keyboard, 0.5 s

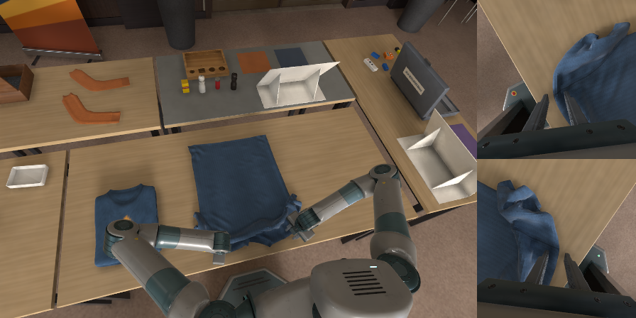R 346 1232 304, -2 100 3, 59 3 -81, 40. L 2 1233 209, 0 100 3, 8 -3 100, 40. Base. Camera 1253, 6 86 50, 100 -7 0

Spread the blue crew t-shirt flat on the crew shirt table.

R> a1 f4 w1 L> f4
